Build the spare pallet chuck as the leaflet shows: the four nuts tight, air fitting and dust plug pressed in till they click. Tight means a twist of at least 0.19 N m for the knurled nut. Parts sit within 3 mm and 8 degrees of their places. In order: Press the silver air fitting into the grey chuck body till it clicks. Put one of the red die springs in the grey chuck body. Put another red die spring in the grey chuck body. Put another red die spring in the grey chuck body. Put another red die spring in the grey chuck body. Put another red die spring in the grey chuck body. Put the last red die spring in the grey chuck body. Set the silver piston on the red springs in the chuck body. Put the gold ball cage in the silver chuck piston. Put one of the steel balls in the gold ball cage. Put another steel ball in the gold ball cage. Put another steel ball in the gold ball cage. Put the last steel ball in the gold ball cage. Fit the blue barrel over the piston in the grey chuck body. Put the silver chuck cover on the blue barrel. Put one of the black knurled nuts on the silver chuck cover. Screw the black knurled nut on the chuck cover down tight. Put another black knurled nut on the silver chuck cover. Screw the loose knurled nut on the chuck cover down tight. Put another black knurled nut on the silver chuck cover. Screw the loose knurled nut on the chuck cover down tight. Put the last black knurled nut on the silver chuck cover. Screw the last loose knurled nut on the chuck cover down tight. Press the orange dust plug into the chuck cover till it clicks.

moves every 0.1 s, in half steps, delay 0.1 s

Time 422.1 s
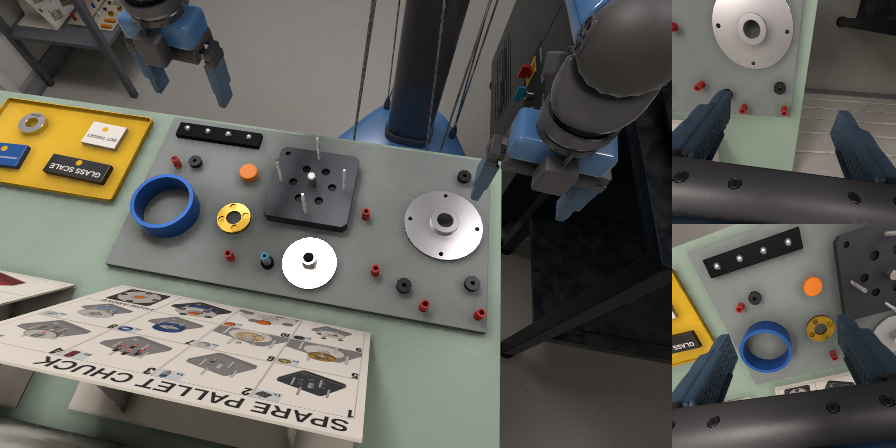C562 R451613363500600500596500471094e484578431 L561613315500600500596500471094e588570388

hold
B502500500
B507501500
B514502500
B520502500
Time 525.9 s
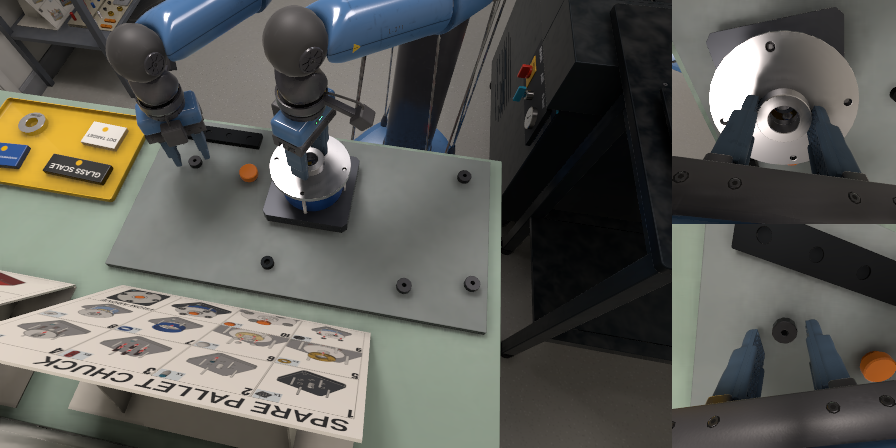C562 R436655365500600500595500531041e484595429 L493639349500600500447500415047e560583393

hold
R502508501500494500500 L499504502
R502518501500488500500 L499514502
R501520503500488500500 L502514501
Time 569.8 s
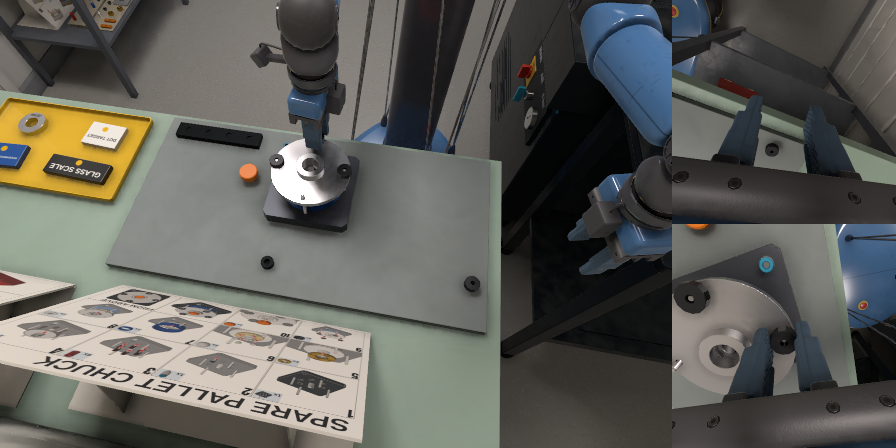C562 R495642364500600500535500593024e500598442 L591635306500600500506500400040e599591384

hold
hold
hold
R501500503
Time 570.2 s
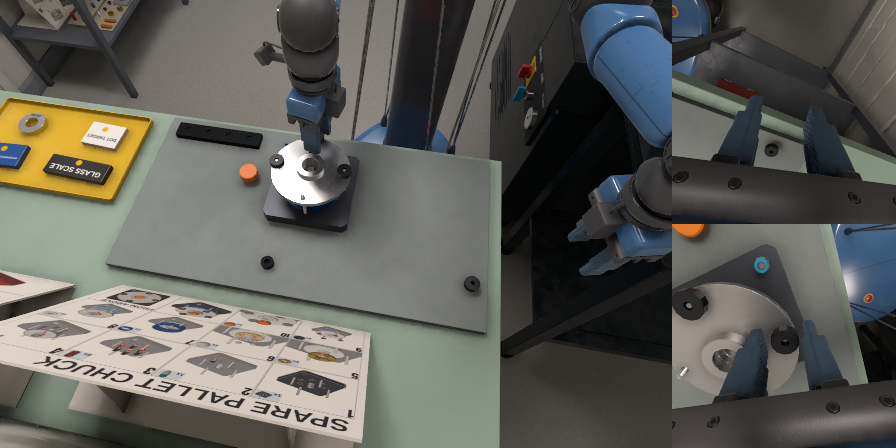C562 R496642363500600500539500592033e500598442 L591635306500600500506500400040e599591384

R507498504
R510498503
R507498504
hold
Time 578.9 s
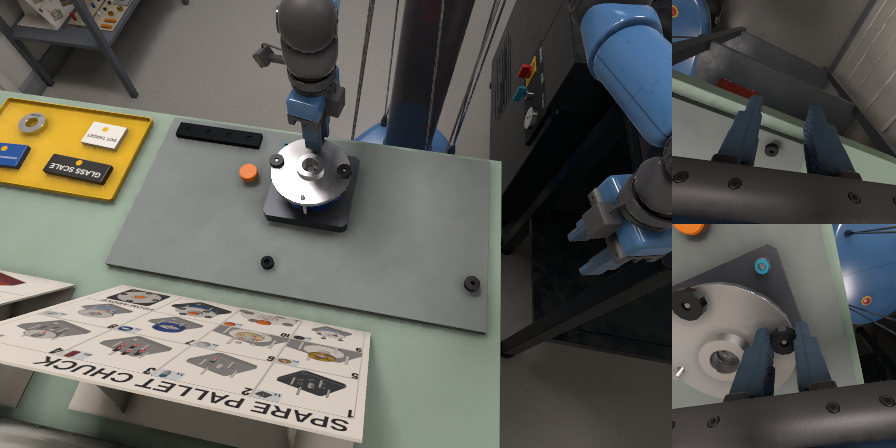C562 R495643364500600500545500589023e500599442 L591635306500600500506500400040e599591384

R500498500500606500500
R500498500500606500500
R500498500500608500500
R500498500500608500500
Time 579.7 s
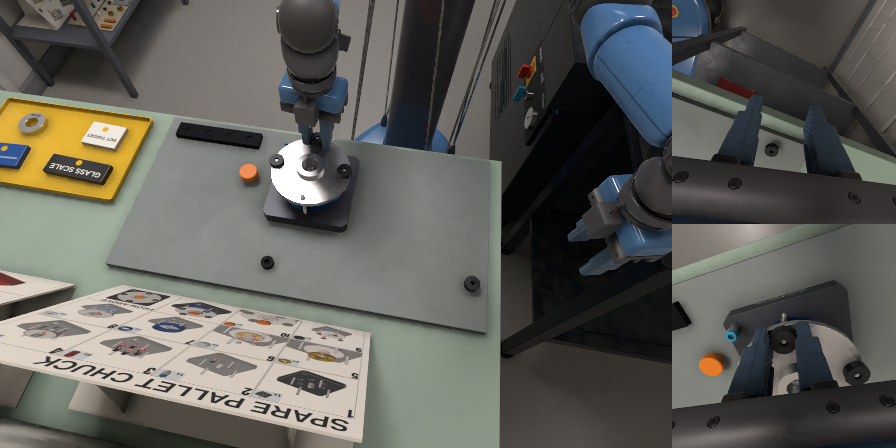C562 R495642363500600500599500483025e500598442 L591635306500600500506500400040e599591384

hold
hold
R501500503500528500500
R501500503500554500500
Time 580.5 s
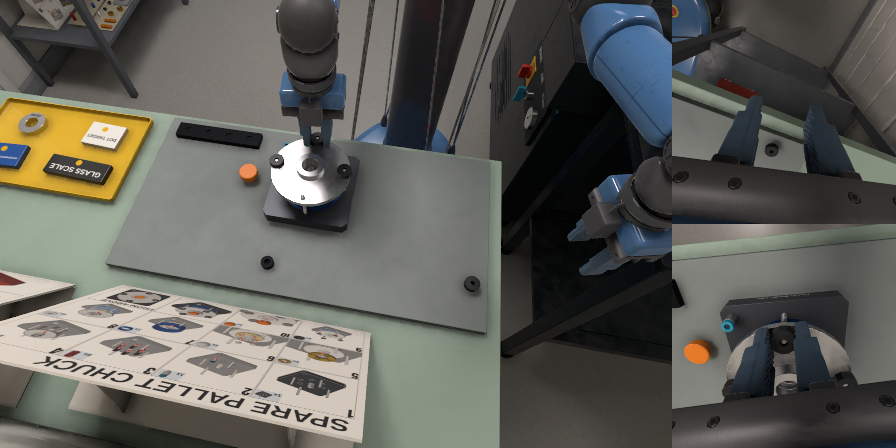C562 R495643363500600500600500491023e500599442 L591635306500600500506500400040e599591384

hold
R500500500500504500500
R500500500500532500500
R500500500500562500500
R500498500500574500500
R500498500500576500500
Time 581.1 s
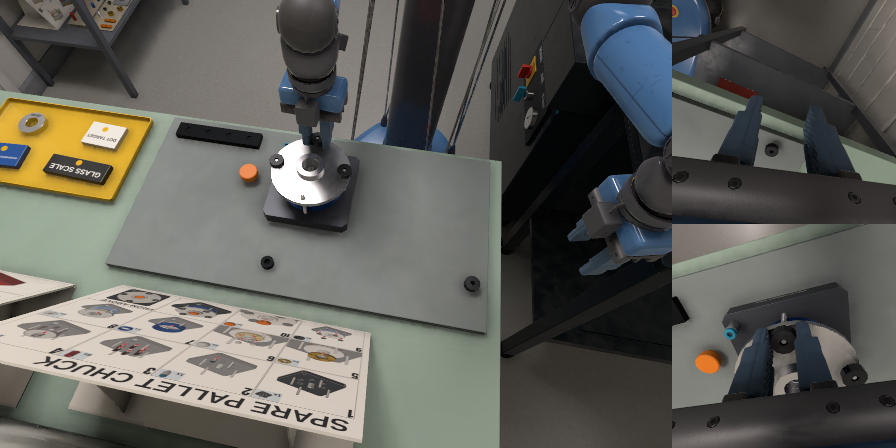C562 R495643363500600500595500468024e500599442 L591635306500600500506500400040e599591384

R500498500500576500500
R502500501500570500510
R502500501498544499508
hold
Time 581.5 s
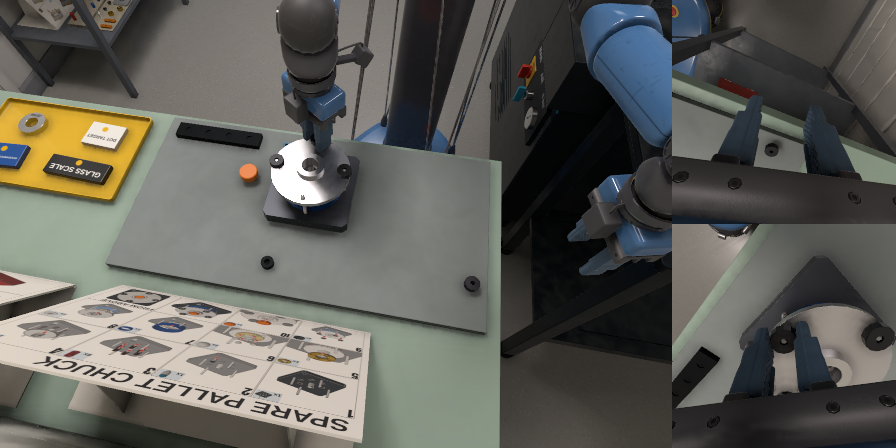C562 R495642363500600500563500423023e500598442 L591635306500600500506500400040e599591384

hold
hold
hold
hold
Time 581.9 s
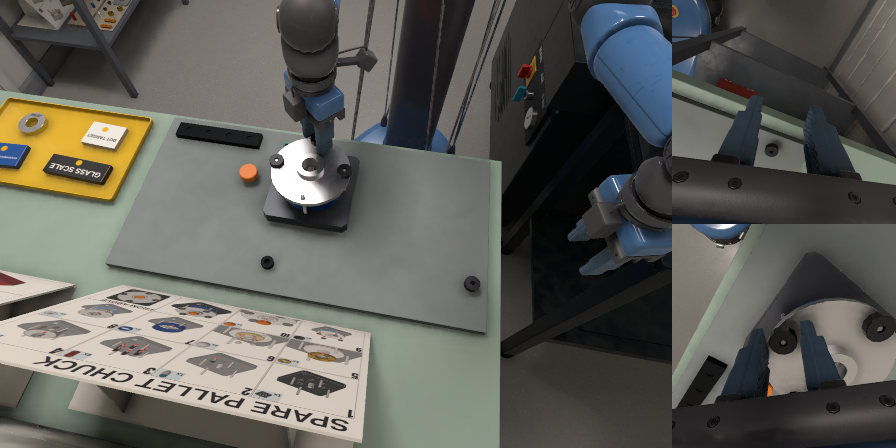C562 R495643363500600499558500419032e500599442 L591635306500600500506500400040e599591384

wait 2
R495478501500500500518 L482514499
R486460504 L457528498
R459464507 L422538494
R428480509 L394546492
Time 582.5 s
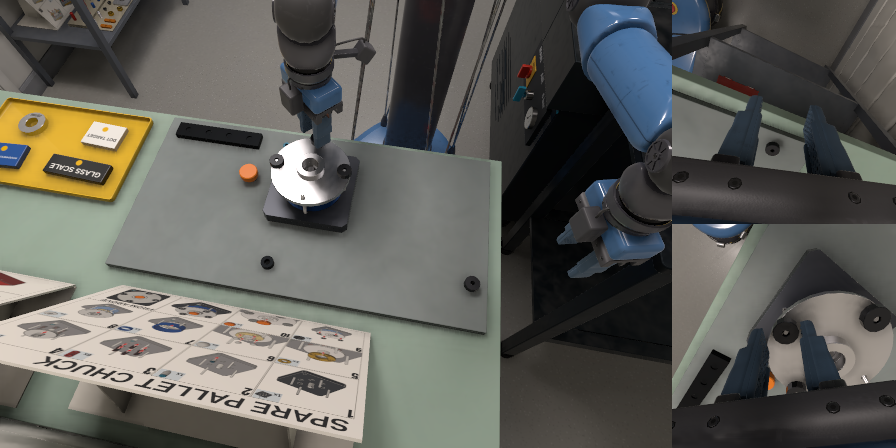C562 R494638364500600499558499419034e499598442 L587638305500600500506500400040e598591384

R401500515 L389552492
R386518517502500501500 L400554493
R393540517 L429548496
R409552514 L457538498
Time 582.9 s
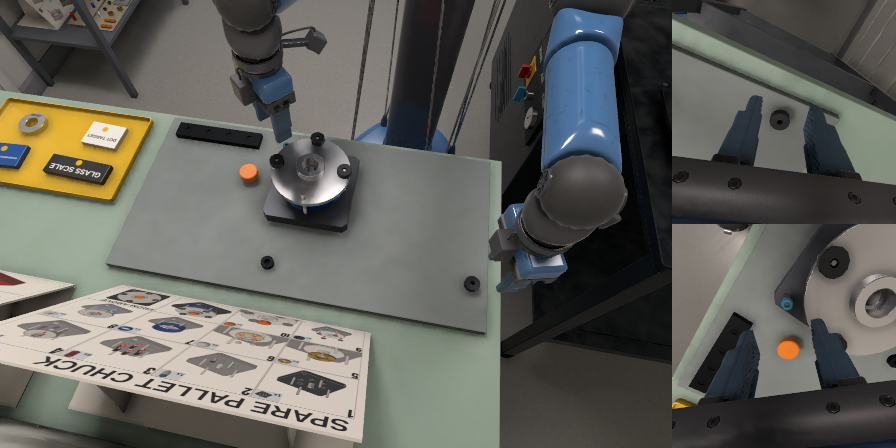C562 R474638367501600500558499419050e497598441 L564650304501600500506500400040e589588379

R436544511 L482520499
R463528509
R484512504
L502500501
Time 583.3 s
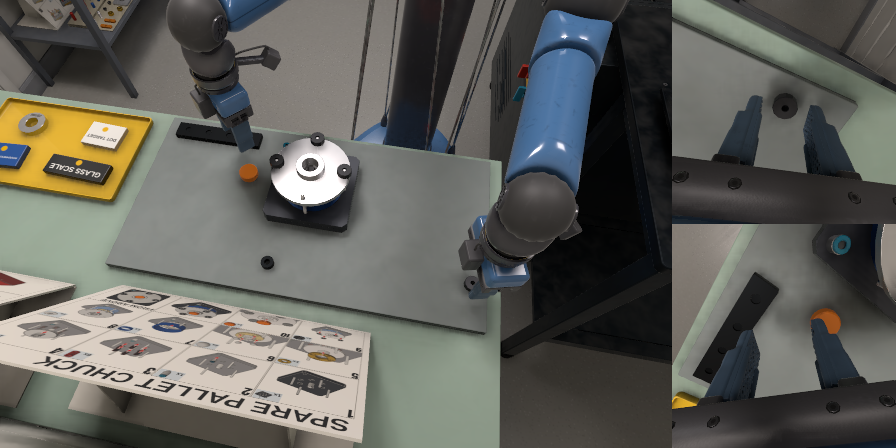C562 R459647369501600500558500419050e494598440 L558655303500600500506500400040e587586377

R500500500
hold
hold
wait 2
R503500499
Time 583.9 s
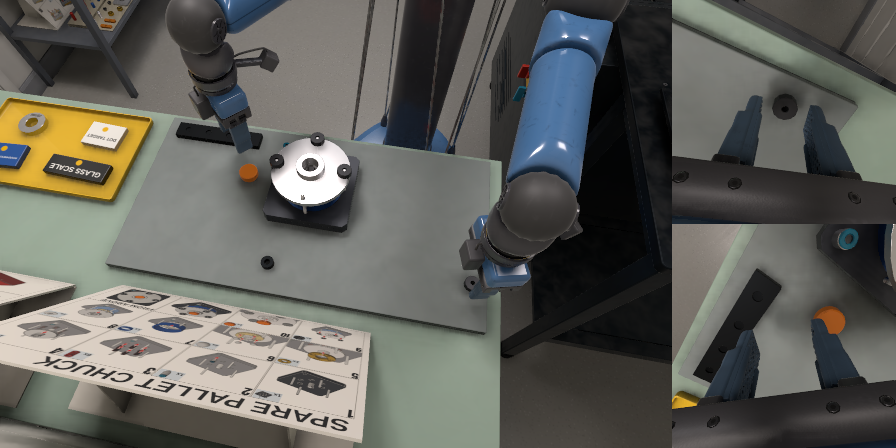C562 R458647369500600500558500419050e494598440 L558655303500600500506500400040e587587378

hold
hold
hold
L500508500500494500500
L499518497500490500500
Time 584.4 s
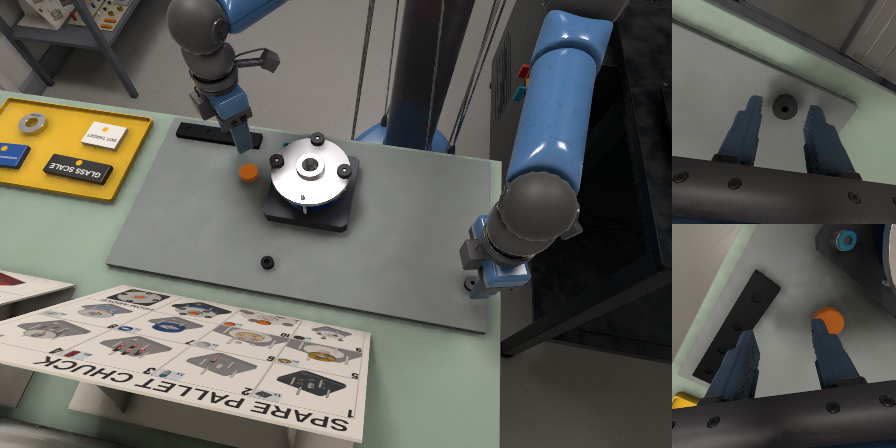C562 R458647369500600500558500419050e494598440 L558655303500600500506500400040e587587378

L499522497500490500500
L500518500500490500500
L502512501
L500504500
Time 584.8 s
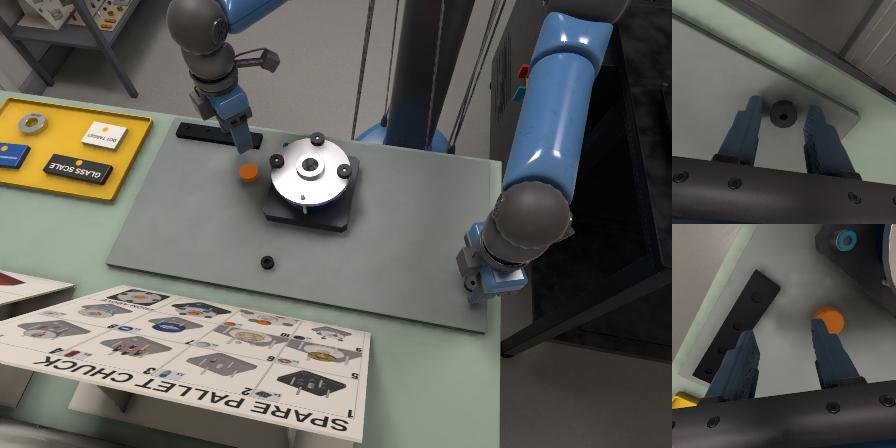C562 R458647369500600500558500419050e494598440 L558659303500600500513500401040e586586376

hold
L499498502500500500470
hold
hold
hold
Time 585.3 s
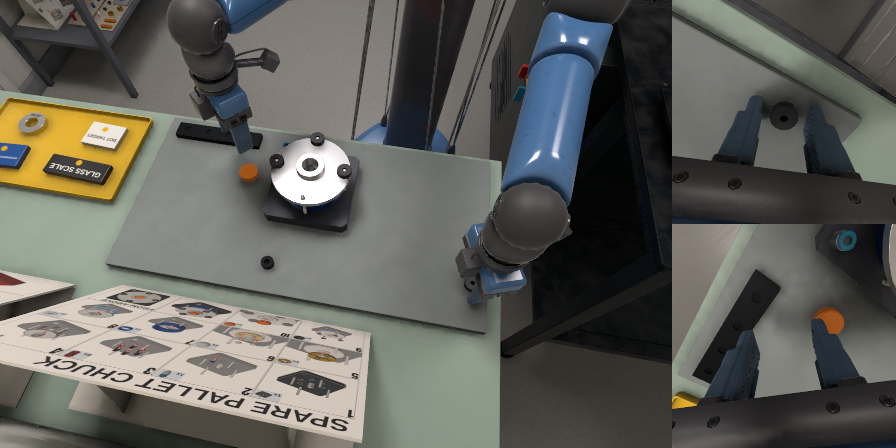C562 R458647369500600500558500419050e494598440 L558660303500600500514500401040e586586376

hold
hold
hold
hold
L487494506500488500500
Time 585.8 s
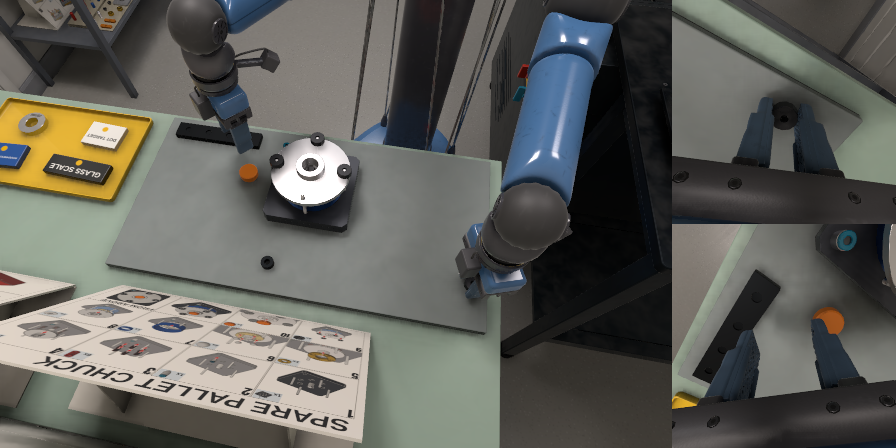C562 R458647369500600500558500419050e494598440 L558660303500600500514500401023e586586376

L469486514500474500500
L443474527500454500500
L421466537500436500500
L408464544500426500500
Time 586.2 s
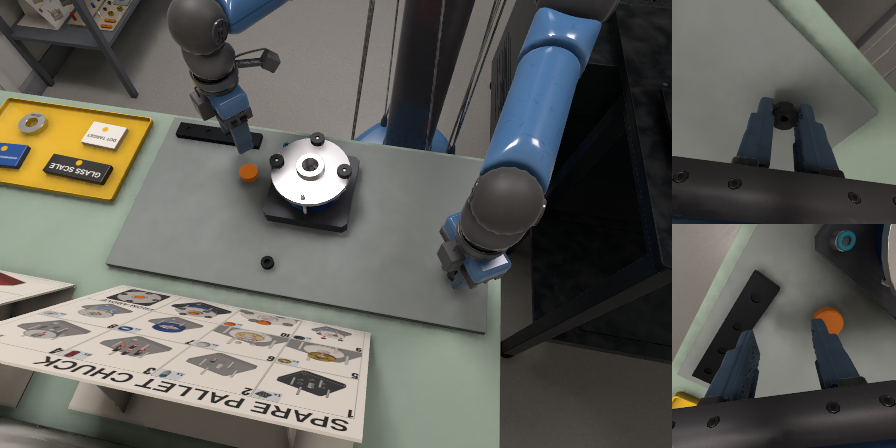C562 R459647369500600500558500419050e494598440 L551657306500600500534500406023e584586378

L402462545500422500500
L402462545502422501500
L402462545501420503500
L404464546499420502500
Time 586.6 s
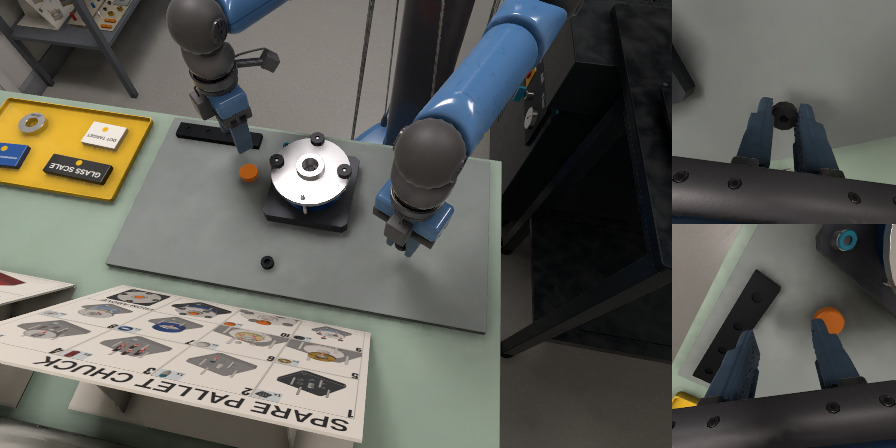C562 R458647369500600500558500419050e494598440 L530649316501600500580500441023e576585381

L405464545500422500500
L402464545502420501500
L403466544501422503500
L414476541502430501500
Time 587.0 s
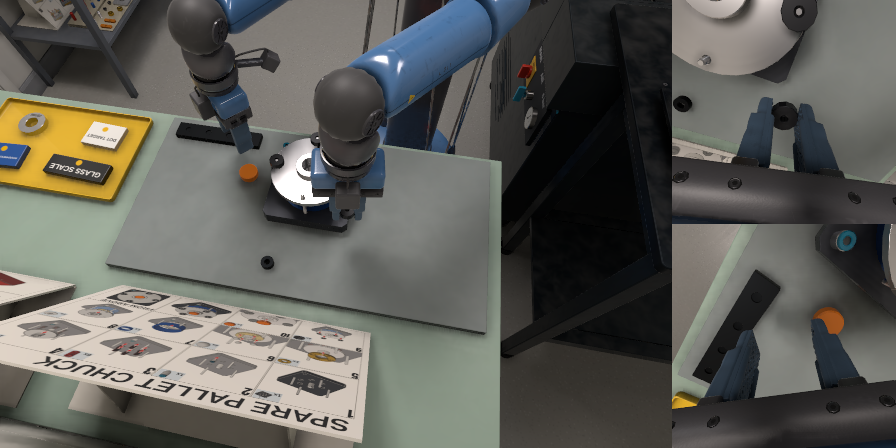C562 R458647369500600500558500419050e494598440 L505640328500600500600500506023e565581382

L427486534500440500500
L449496524499456502500
L470504515499474502500
L489506507502488501500
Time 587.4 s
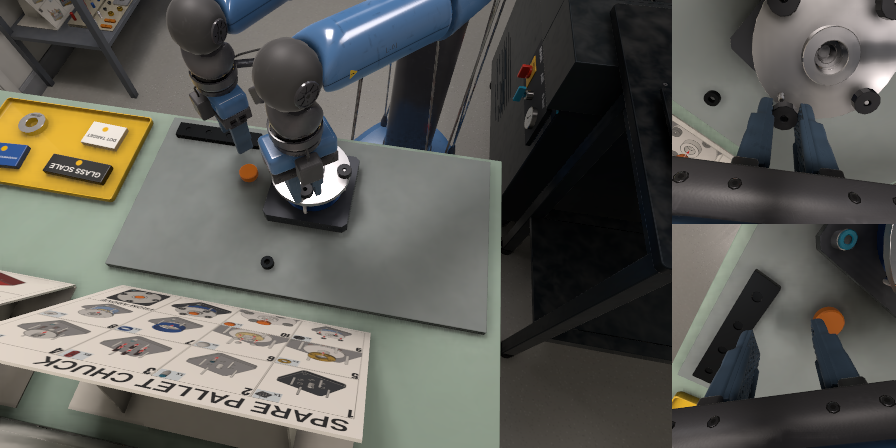C562 R458647369500600500558500419050e494598440 L491638334500600500590500544023e555575383

hold
L501498498
hold
hold
L499502502
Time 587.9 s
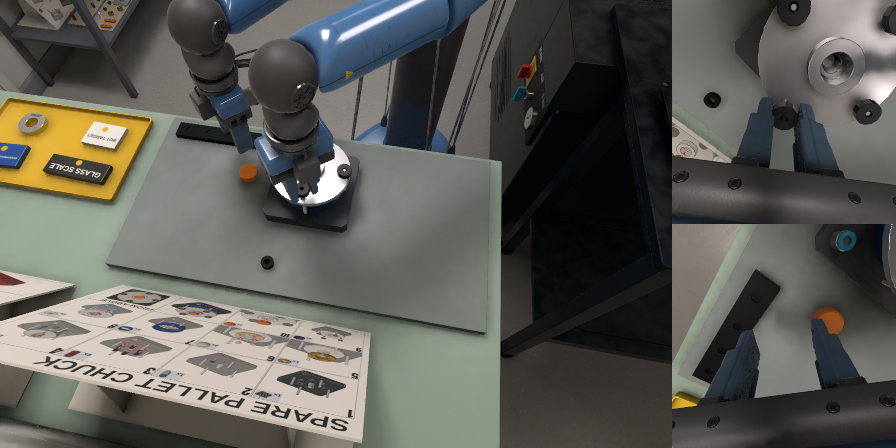C562 R458647369500600500558500419050e494598440 L490638335500600500588500547023e554574383

L499504502
L500508500
L500510500
L500506500
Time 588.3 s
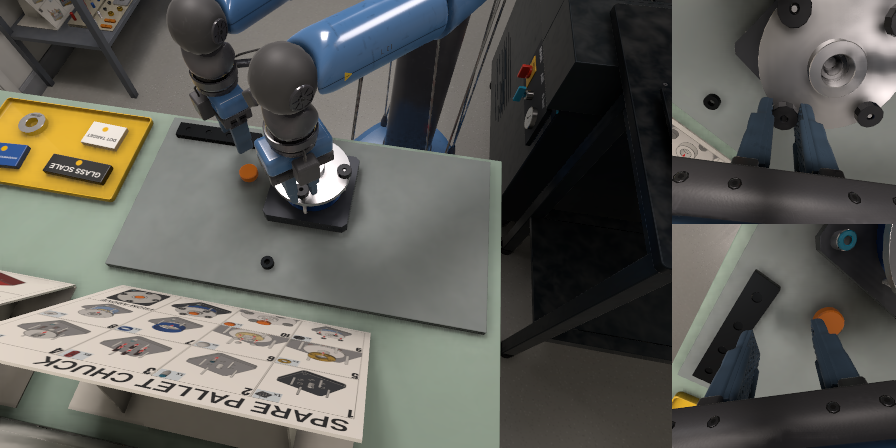C562 R458647369500600500558500419050e494598440 L490639335500600500588500547023e553574383

hold
hold
L500506500
L500510500500508500500
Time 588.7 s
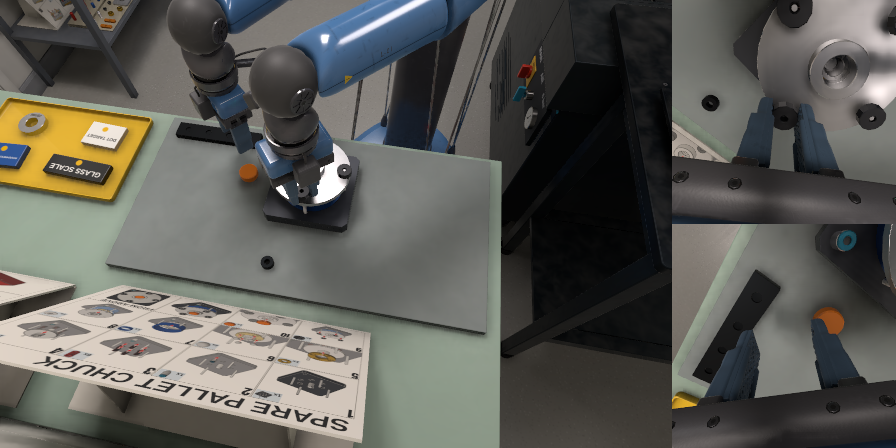C562 R458647369500600500558500419050e494598440 L490640335500600500588500547023e553574383

L500508500500544500500
L498502499499582502500
L498502499499600502500
R498500499 L498502499500602500500
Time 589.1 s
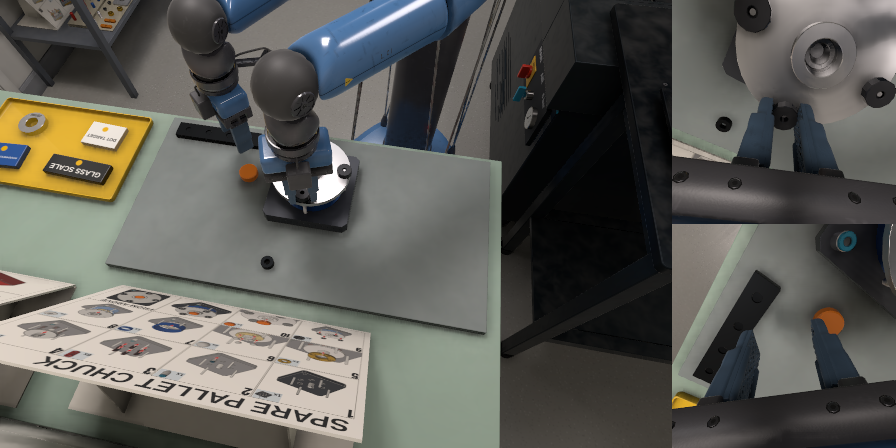C562 R459647369500600500558500419050e494598440 L490641335500600500600500506022e553574382

L498502499500602500500
L498502499499604502500
L498502499499604502500
L498502499499602502500
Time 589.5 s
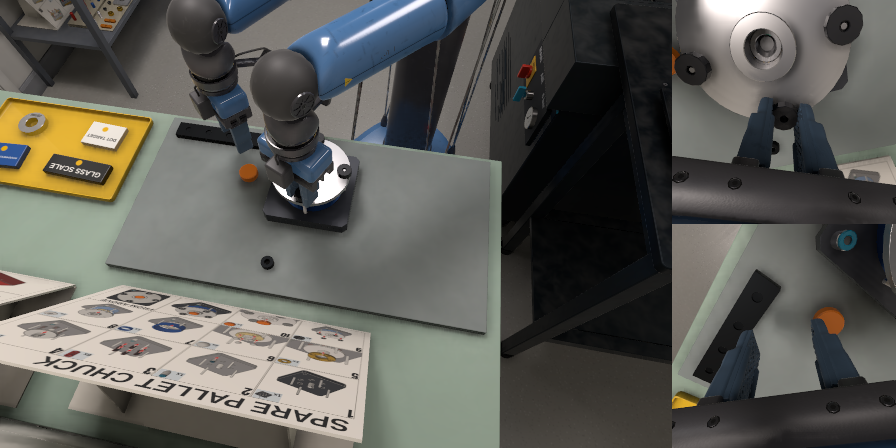C562 R458647369500600500558500419050e494598440 L490641335500600500574500433022e553574382

L498502499499604502500
L497502501500596500510
L498502499500558500500
L498502499499520502500
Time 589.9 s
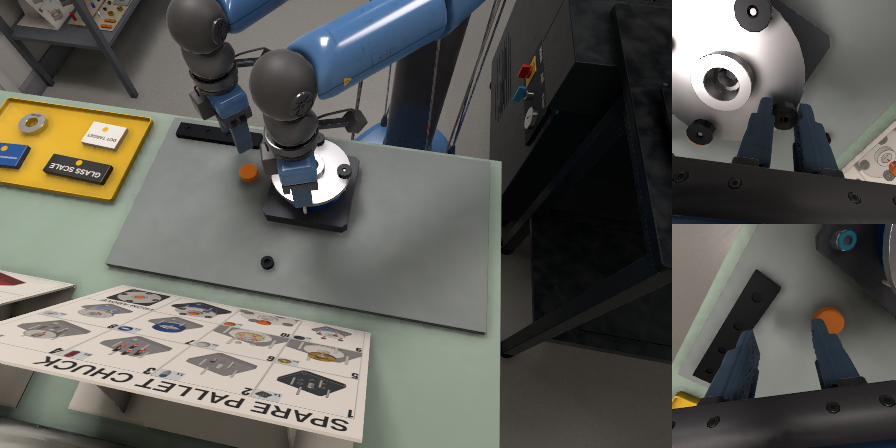C562 R458647369500600500558500419050e494598440 L490642335500600500511500401022e553574382

hold
hold
L497498498
L494496494
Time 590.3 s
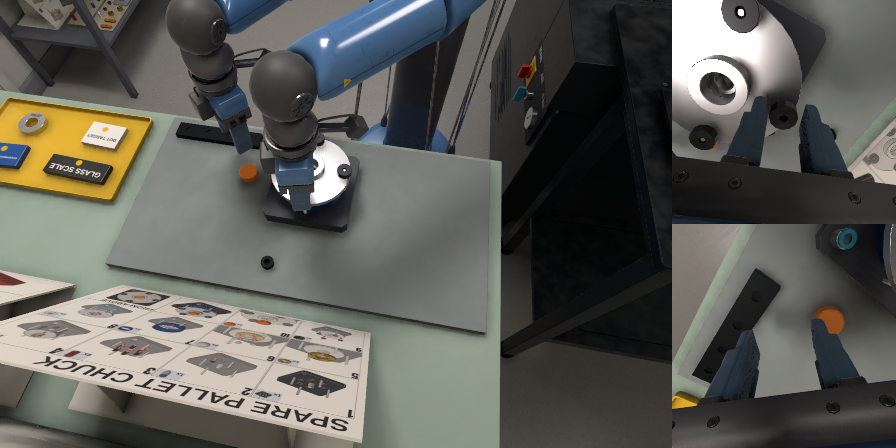C562 R458647369500600500558500419050e494598440 L489642335500600500507500400032e553574383

L496498495
hold
hold
L500498500
hold
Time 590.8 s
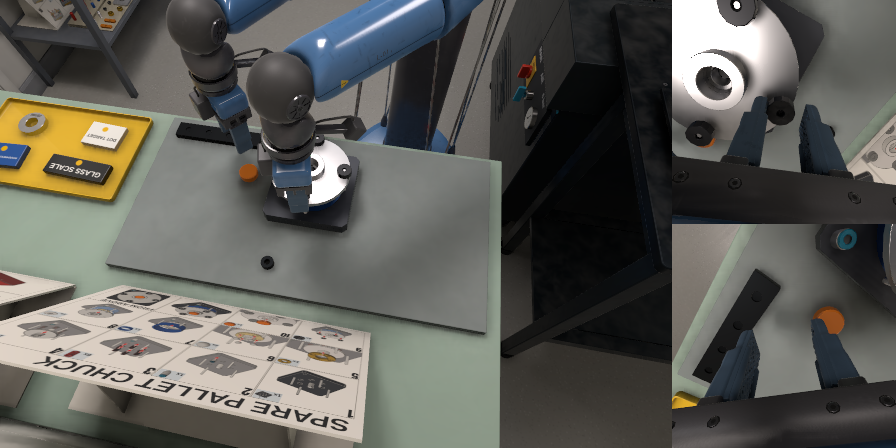C562 R458647369500600500558500419050e494598440 L489642334500600500507500400032e552573382

L505498496
L510500494
L521500496
L528500495
L531500490
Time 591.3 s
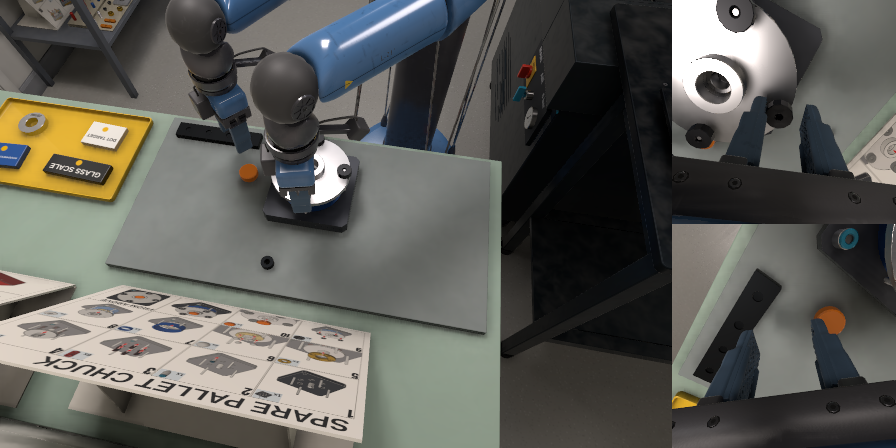C562 R458647369500600500558500419050e494598440 L490642334499600500507500400033e554574382

L526500483
L519500472
L508500463
L490500462
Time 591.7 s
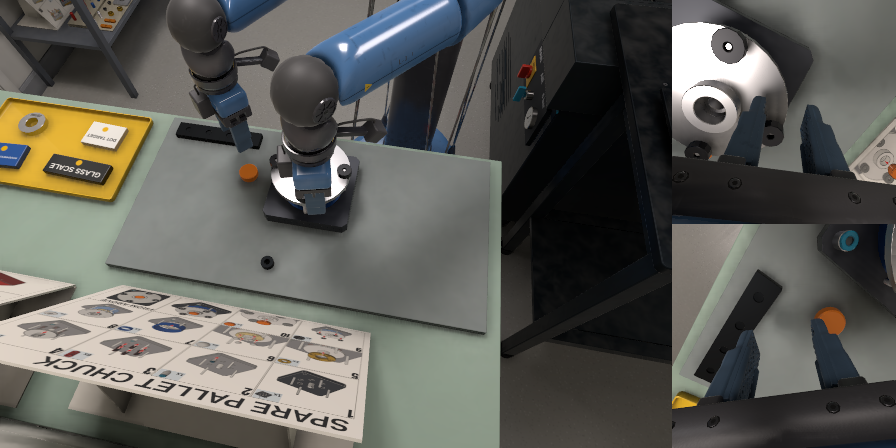C562 R458647370500600500558500419050e494598440 L496642332500600501507501400034e557576382

L477500473
L467500485
L463500497
L466500503
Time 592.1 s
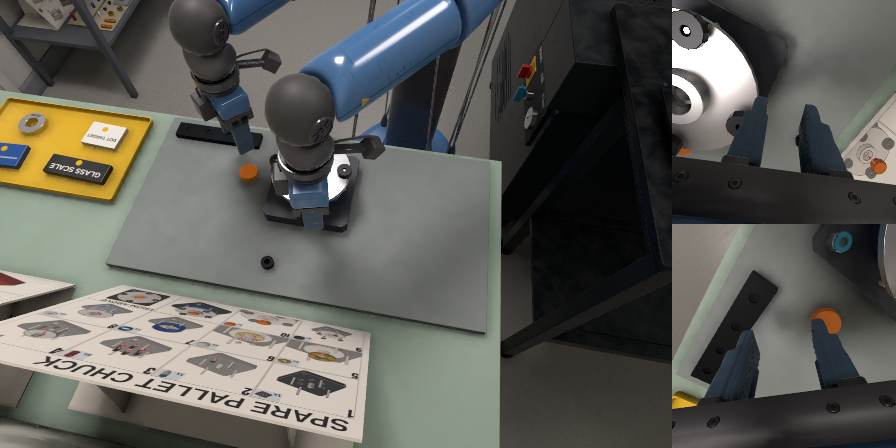C562 R459647369500600500558500419050e494598440 L495642326500600500507500400032e553571377

L468498507
L472498512
L477498519
L483498529
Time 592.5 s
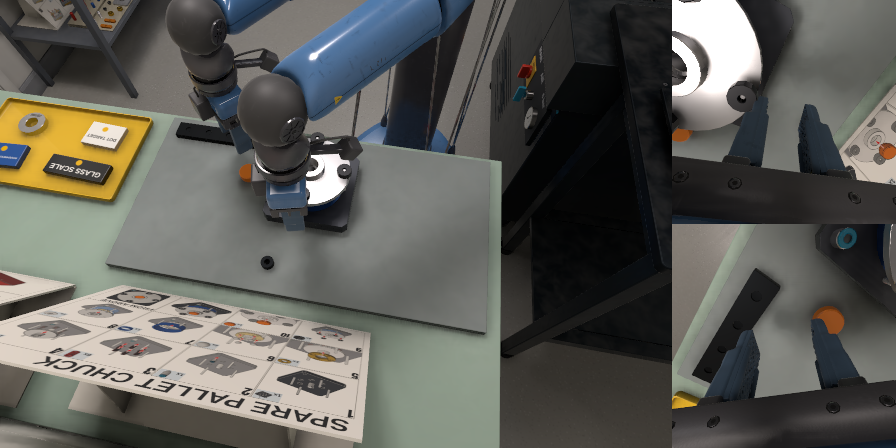C562 R458647369500600500558500419050e494598440 L487642326500600499507499400030e547564375

L495498536
L509498533
L523500525
L533500515
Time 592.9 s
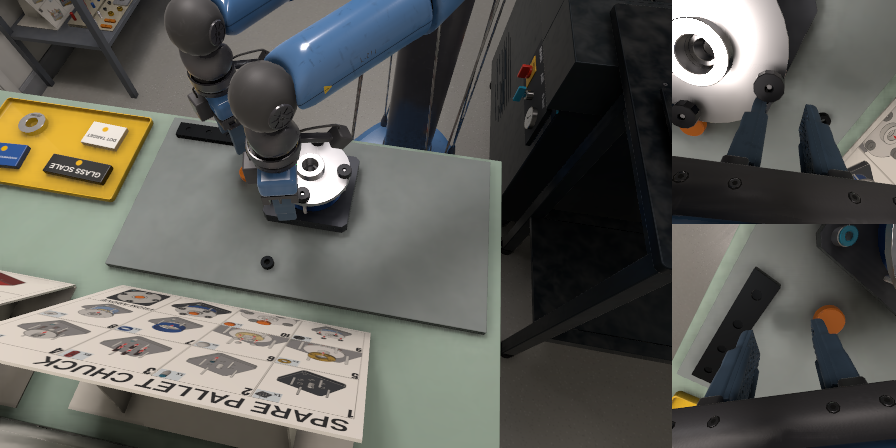C562 R458648369500600500558500419050e494598440 L484642331499600499507499400032e548567379

L539500504
L536502498
L533502496
L528502491
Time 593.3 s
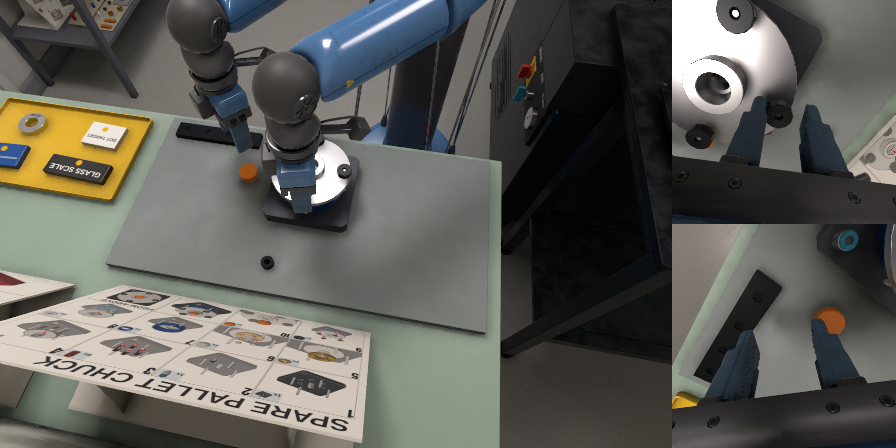C562 R458647369500600500558500419050e494598440 L491642334499600500507500400034e554574382

L524502482
L519502472
L509500461
L491500460
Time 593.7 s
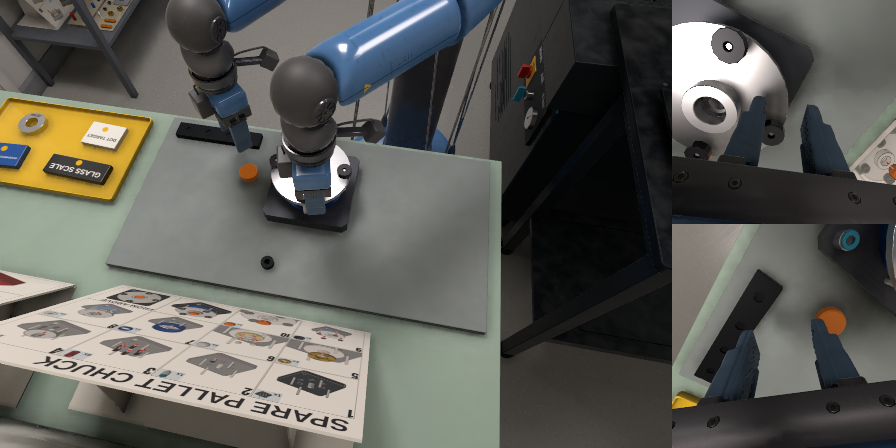C562 R458647370500600500558500419050e494598440 L496642333500600501507501400034e557576382

L476500470
L467500485
L462500499
L466500503
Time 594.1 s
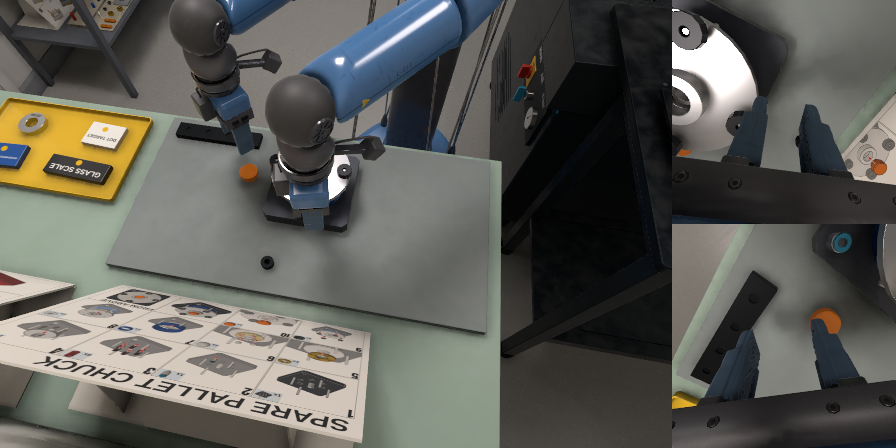C562 R459647368500600500558500419050e494598440 L494642326500600500507500400032e553570377

L469498505
L472498512
L477498519
L483498529
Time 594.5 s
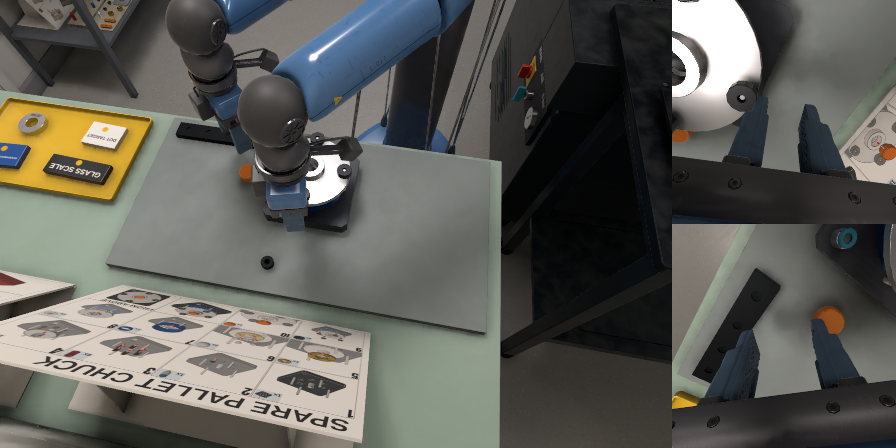C562 R458647369500600500558500419050e494598440 L487642326500600499507499400030e547563375

L493498535
L509498533
L522498526
L533500523
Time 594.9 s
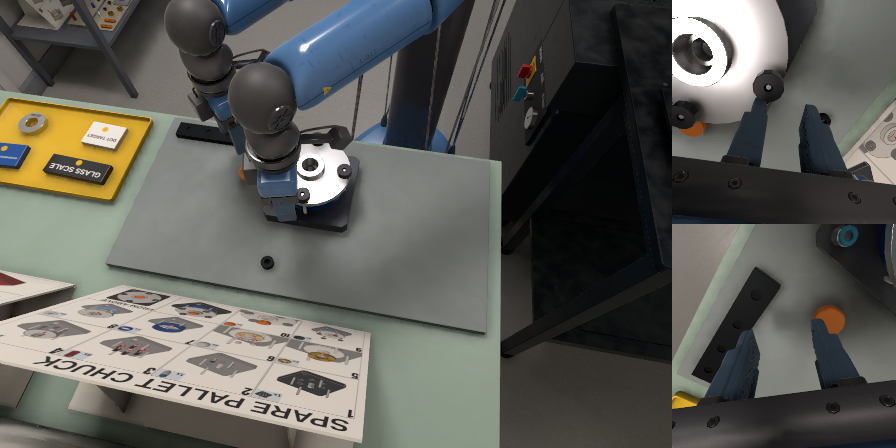C562 R458648369500600500558500419050e494598440 L484642331499600499507499400032e548567379

L536500518
L522500510
hold
hold
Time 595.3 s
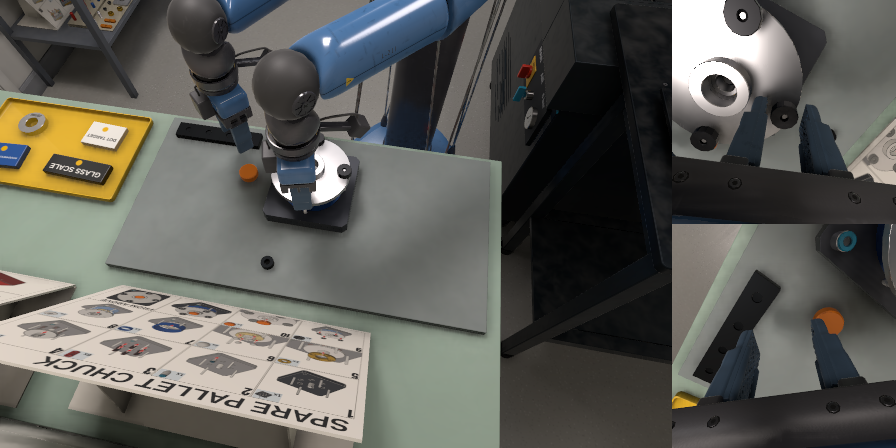C562 R459647369500600500558500419050e494598440 L490642335499600500507500400032e554575383

hold
hold
hold
hold
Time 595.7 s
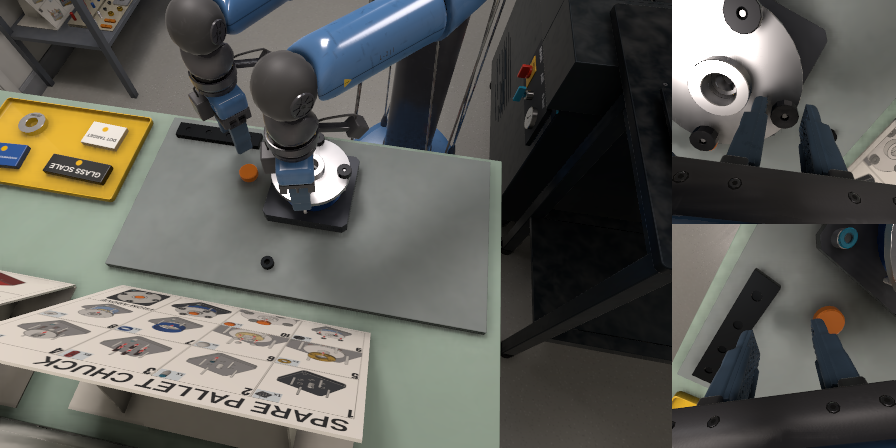C562 R458647369500600500558500419050e494598440 L489642335500600500507500400032e553574383

hold
hold
hold
L499500502500452500500
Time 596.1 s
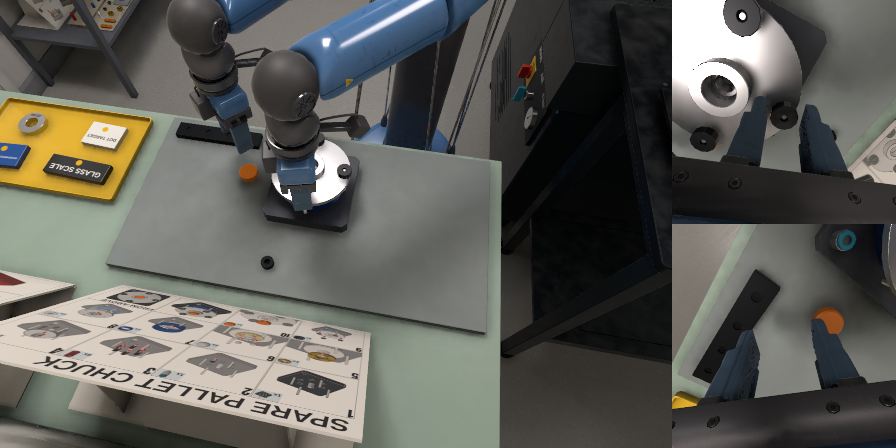C562 R458647369500600500558500419050e494598440 L490642335500600500507500400032e553574383

L500500500500406500500
L502500501500392500500
L502498501500390500500
L500500500500390500500
